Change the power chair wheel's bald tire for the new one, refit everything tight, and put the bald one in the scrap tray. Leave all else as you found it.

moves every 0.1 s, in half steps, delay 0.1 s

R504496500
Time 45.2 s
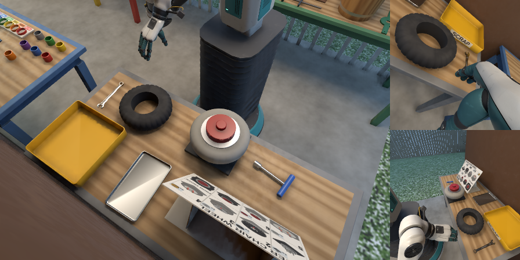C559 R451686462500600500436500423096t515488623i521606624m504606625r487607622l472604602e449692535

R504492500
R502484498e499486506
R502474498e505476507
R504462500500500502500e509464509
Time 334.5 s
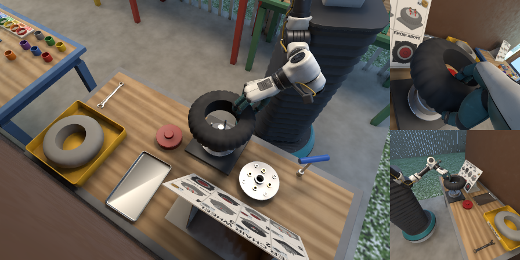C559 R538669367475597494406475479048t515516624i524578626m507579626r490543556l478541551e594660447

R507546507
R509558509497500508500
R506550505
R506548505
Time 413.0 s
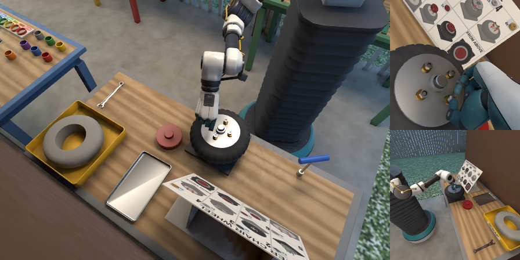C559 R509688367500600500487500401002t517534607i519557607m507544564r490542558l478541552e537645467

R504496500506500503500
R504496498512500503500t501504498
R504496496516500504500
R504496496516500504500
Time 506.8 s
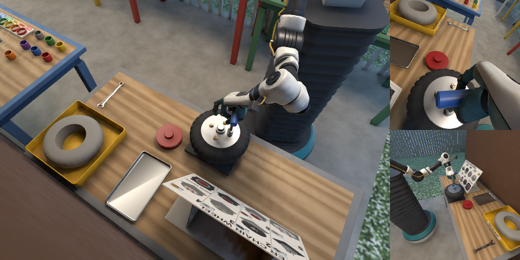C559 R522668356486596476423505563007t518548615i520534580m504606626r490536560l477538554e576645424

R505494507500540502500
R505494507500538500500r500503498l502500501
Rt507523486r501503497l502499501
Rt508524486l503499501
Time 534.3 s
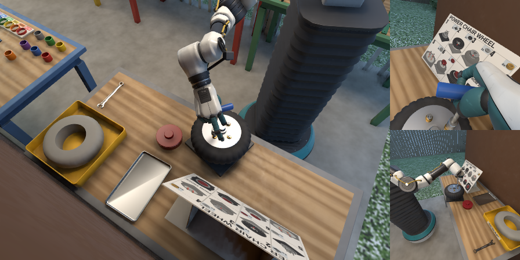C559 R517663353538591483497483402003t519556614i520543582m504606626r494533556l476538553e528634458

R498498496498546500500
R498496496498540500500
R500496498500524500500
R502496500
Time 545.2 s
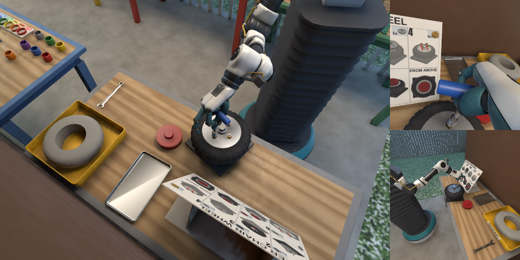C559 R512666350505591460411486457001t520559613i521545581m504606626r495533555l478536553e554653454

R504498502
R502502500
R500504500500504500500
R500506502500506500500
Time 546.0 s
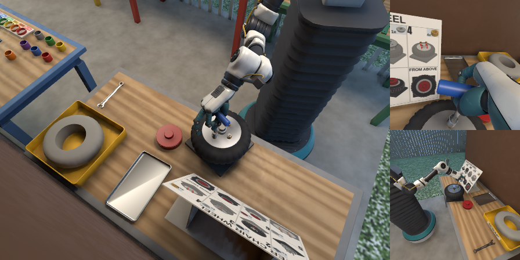C559 R512667351504591459410486459001t520559613i521545581m504606626r495533555l478537554e555654454

R502496500500502500500l501503502
R500494502500518502500t502518487i499497500l501501499
R498494504500532502500l502500497
R498494504500536502500
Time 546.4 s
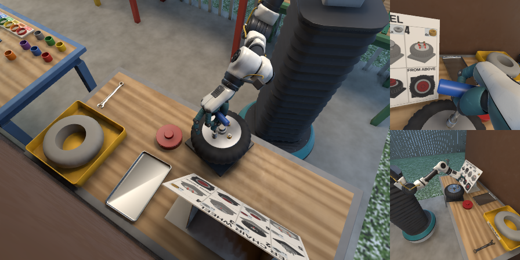C559 R511668351500591459407485467001t520560613i521546581m504606626r495533555l478539557e558655451

R497494506500536502500t503518487l501498497
R497494506500538502500l501497497
R497492506500540502500l500497497
R499492508500540502500t503519486i499498500l500498496
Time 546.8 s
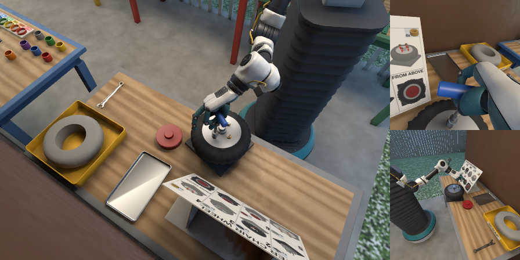C559 R510668351491591460402486489001t520559614i521545581m504606626r495533555l478537556e564654445

R499492508500540502500l500499495
R499492508500540502500l501500495
R499492508500536502500
R501492506502524502500
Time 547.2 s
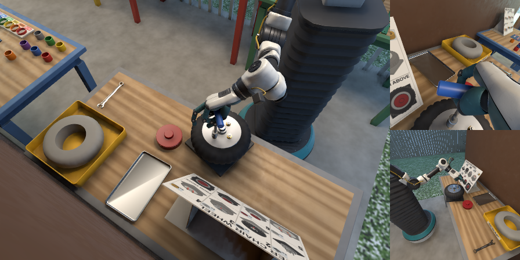C559 R508667352480591463402486517001t520560613i520545581m504606626r495533555l477537553e568653438

R501492506502514502500
hold
hold
R501492508502522502500
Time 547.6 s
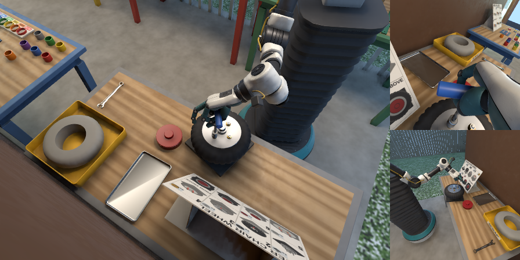C559 R508667352479591464403486519001t520559613i520545581m504606626r495533555l477537553e568652437

R501492508502536502500
R501492506502530502500
R503492506l503501502
Rl503501503
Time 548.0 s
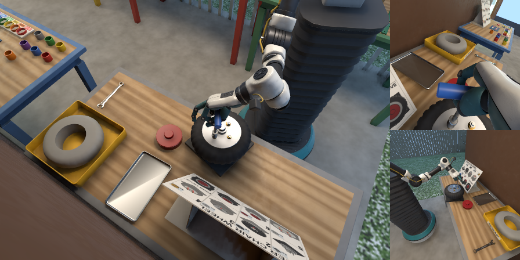C559 R508667352475591467406485531001t520558614i520544581m504606626r495533555l477537553e570651434

Rl504501504
R503492506502514500500l503500501
R501494506500526500500l502499498
R501494506500534502500t502518487l500499495
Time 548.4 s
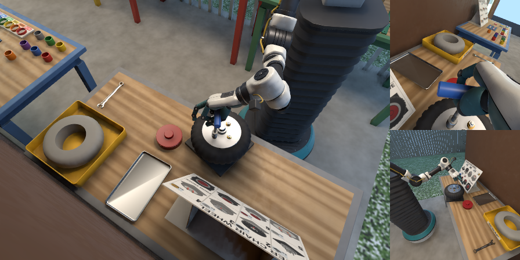C559 R508667353474591468407485535001t520560613i520545582m504606626r494533555l479538558e570649432

R501494506500526502500
R504494504500516500500t503518487l499499495
Rt503519487l499499495
Rl499499495
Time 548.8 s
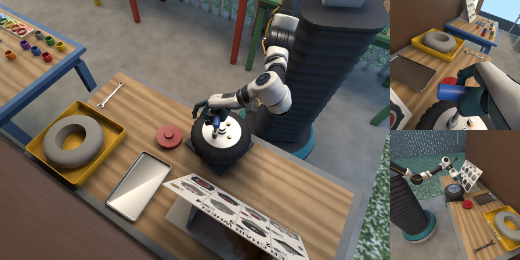C559 R507667353470591470411485544002t520558613i520545581m504606626r494533555l476538555e571648430

R506494505500514500500
R505496507500528500500l502498496
R505496509500540500500l504498497
R505496509500534500500
hold
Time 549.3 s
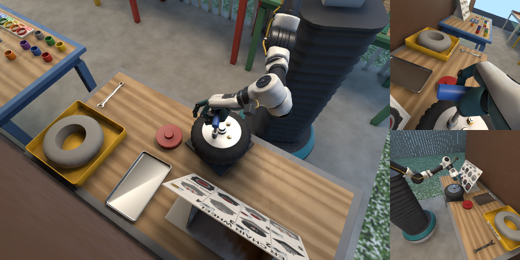C559 R507667354467591474417485554002t520558613i520545581m504606626r494533555l477538555e571646426

hold
R505496507500526500500
R505496509500536500500
R505496507500532500500
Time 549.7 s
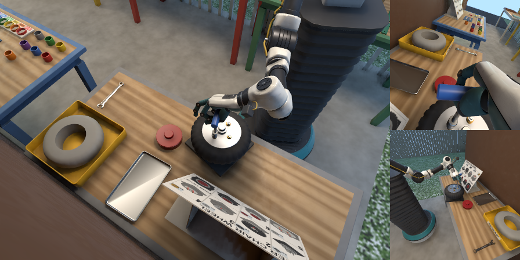C559 R506667354465591477422486560002t520558614i520544582m504606626r494533556l478538555e571644424

Rt504520487l502500499
Rl501500498
hold
R505496507500520502500l501499496
R505496507500528502500l501498496
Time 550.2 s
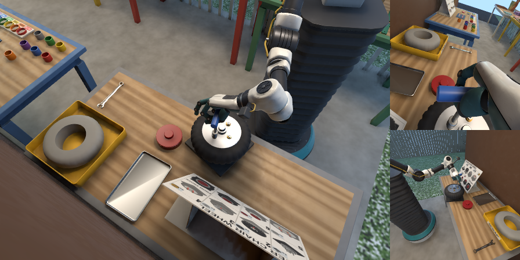C559 R506667354465591477423486562003t520557614i520544582m504606626r494534556l477538555e571643423

R503496506500534500500l502498497
R505496507500532500500
hold
hold
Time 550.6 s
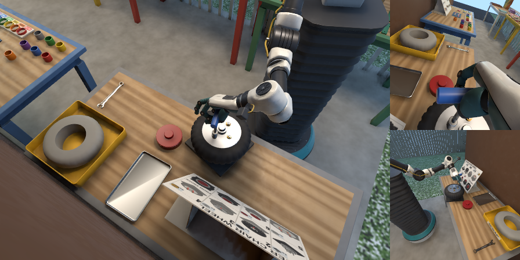C559 R506667354464591479425486565004t519556614i520543582m504606626r494534557l476537555e571642422

R504494502502510502500
R504492500504492502500
R506492501502486500500
R506492501500484500500l503501500
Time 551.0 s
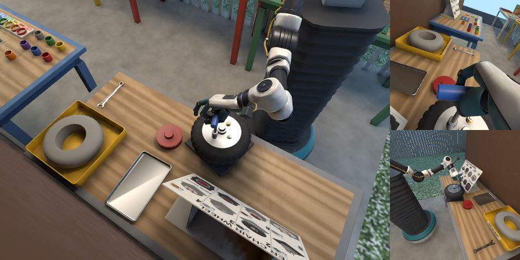C559 R507667354467591475417485554002t521559613i521546582m504606626r494534556l476537554e571645426

R506490501500486500500t502518488l504502500
R506488501500490500500
R506484503t501517489l504501499
R504476502i499497500l503500498
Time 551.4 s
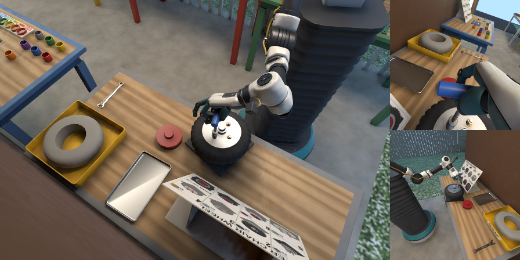C559 R507665353468591472413484547001t521560613i521547582m504606626r495534556l478538555e571647428

R504464500t500516489l502499497
R506458503500496498500
R510470503500474498500
R514486504500448500500
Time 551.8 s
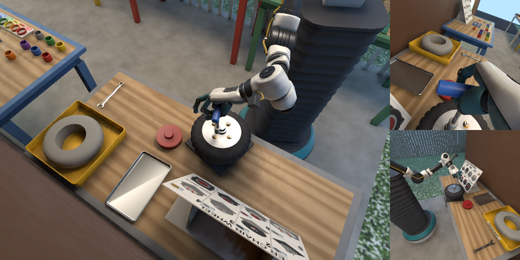C559 R509659353474591468408485535001t520560614i521547582m504606626r495534555l478537554e570647429

R517498508500436500500
R519498508500434500500
R519498506500434500500
R522498504500434500500
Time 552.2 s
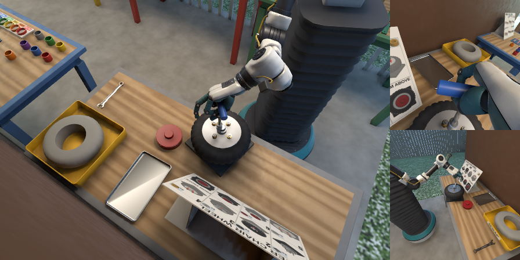C559 R513660354491591460402485487001t520560613i521548582m504606626r495533555l478537554e564654444

R521496506500434500500
R521494508500434500500t502516489l501501501
R523494511500434500500t502516488l500501502
R523496511500434500500t502517488l500501503
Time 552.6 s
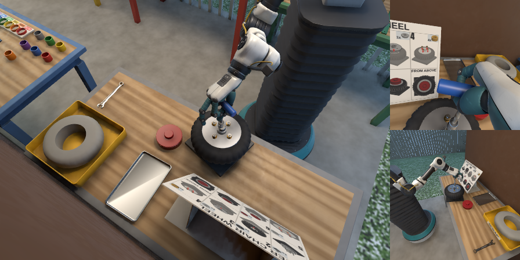C559 R517659355508591460416485448001t521561613i521548582m504606626r495533555l478538555e550653460

R523496513500432498500
R523496515500432498500t501518487l502500500
R522496517500434498500l503500497
R520498516502434498500
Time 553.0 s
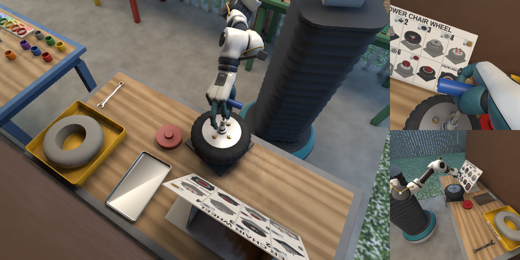C559 R523660359526592470452485414000t521562613i521548582m504606626r495533555l478538556e532641472

R518498516502436498500
R514496516500436498500t502518487l501500498
R514496516500436498500l500500497
R514496516500436500500l499500496
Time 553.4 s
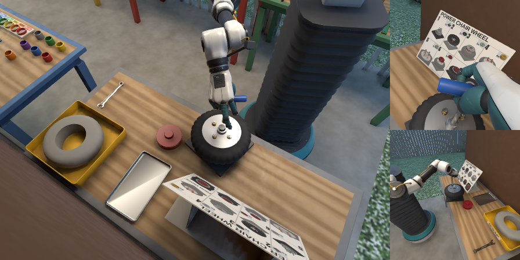C559 R527660363537592486498486401000t521562613i521549582m504606626r495533555l478537555e522630472

R514494516500434500500t501518486
R514494516502434498500
R514494518502434498500l502501498
R516494518502434500500
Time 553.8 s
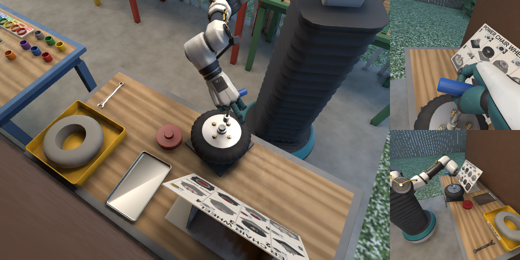C559 R530660367540592506545486412000t520562613i521549582m504606626r495533555l477537553e525630459

R514494520502434500500
R512494519502438498500
R509498513502460500500
R505500507
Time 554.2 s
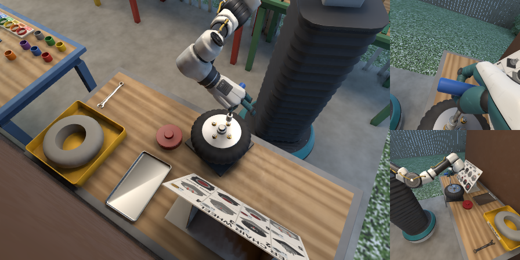C559 R532660371534592521577486437000t520562613i521549582m504606626r495533555l478538553e531630444

hold
hold
hold
hold
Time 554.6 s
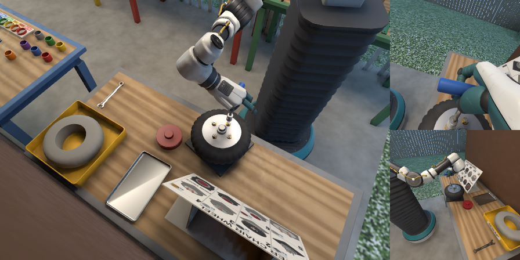C559 R532660371533592522577487438000t520562613i521549582m504606626r495533555l478538553e531630443

R500504502500494498500
R498512504500488496500
R498512504498488496500
R500510504498490496500
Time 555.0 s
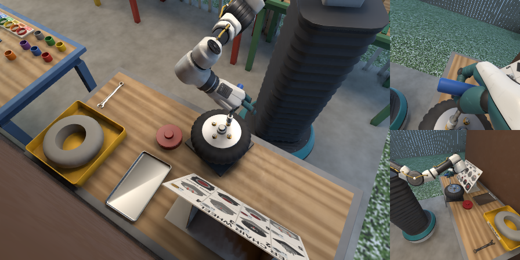C559 R531663372534591524581485443000t520562613i521549582m504606626r495533555l478537552e533630440

R502506504
R502502502
hold
hold
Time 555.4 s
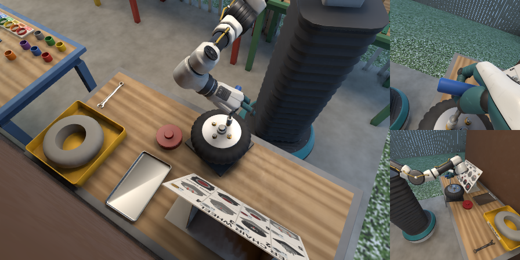C559 R531665372535590525582483445000t520562613i521549582m504606626r495533555l478537552e533629438

hold
R504498502500500502500
R504500504502500504500
hold
hold
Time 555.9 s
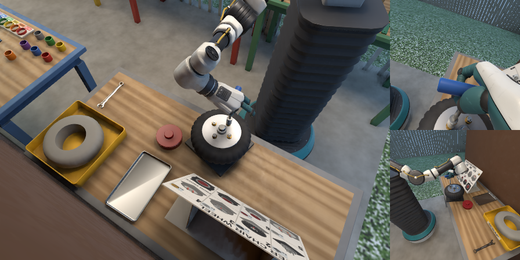C559 R531665372533591525582485445000t520562613i521549582m504606626r495533555l478537552e534630438

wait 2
R502498502
R504500500
R504502500
R504502502500502500500
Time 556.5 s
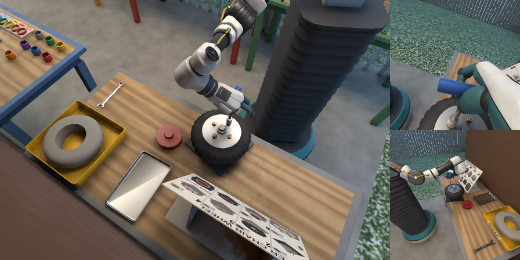C559 R531666372534591525582485445000t520562613i521549582m504606626r495533555l478537552e534630438

R504504502500504500500
R502506502500504500500
R502508502
hold
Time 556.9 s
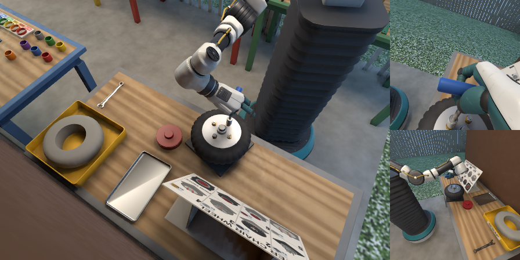C559 R531666371534591524581485443000t520563613i521549582m504606626r495533555l478537552e534630439

hold
R502500504
R502496504500498498500
R502494504
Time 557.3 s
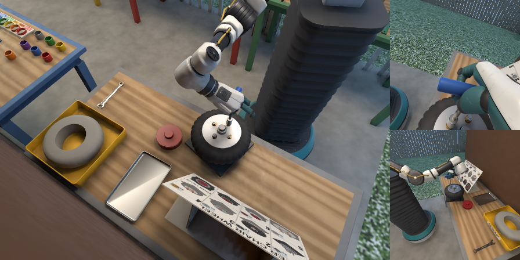C559 R530666372534591525581485444000t520563613i521549582m504606626r495533555l478537552e534630439

R504494504500496500500
hold
hold
R504496504
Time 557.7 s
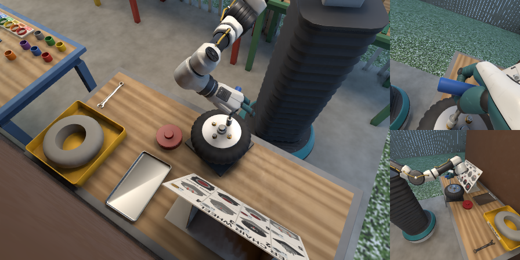C559 R531666372534591525582485445000t520563613i521549582m504606626r495533555l478537552e534630438

R502500504500502500500
R502502502500504500500
R504506502500504500500
R504506502
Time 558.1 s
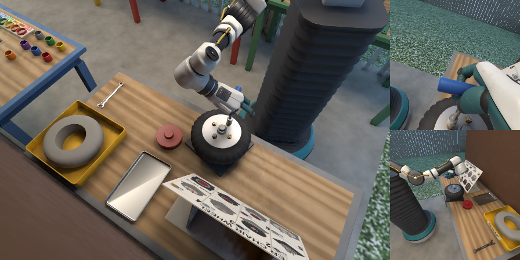C559 R531666372534591524581485443000t520563613i521549582m504606626r495533555l478537552e533630439

hold
hold
R502500502
R500496502
R500496502500498498500
